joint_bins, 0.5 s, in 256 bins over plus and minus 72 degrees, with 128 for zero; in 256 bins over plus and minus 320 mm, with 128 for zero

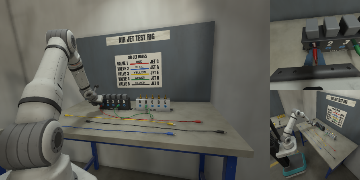R joints -38 39 103 58 -18 -43, 646 380 52, 72 23 -65, 30 -95 0, 13. Torso joints 430. Base. Camera -58 -398 370, 82 53 -21, 53 -85 -6

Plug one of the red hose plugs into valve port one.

128 128 128 128 129 128 55 128 128 128 128
